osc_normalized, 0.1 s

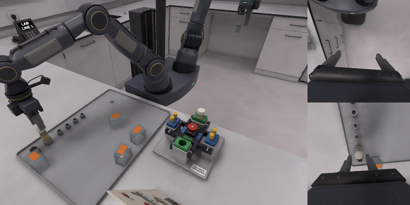R -50 -730 1014, 0 0 -100, 100 8 0, 42. L 355 124 1226, 0 0 -100, 0 100 0, 110. Base. Camera 584 -817 1471, -50 60 -62, 78 63 -2

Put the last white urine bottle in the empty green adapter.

[0.000, 0.000, -0.044, 0.000, 0.000, 0.000, 0.23, 0.000, 0.000, 0.000, 0.000, 0.000, 0.000, -1.00, 0.000, 0.000, 0.000]
